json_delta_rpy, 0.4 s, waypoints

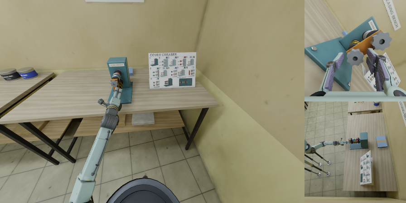R 849 111 96, 100 -8 -1, -4 -56 83, 64. Base. Head -12 40. Camera 239 -17 508, 75 -15 -64, -20 -98 0

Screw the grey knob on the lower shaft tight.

{"arm": {"position": {"x": 0.0, "y": -0.2, "z": -0.2}, "rotation": {"roll": 0.3, "pitch": -0.1, "yaw": 0.0}, "grip": 0.20}}
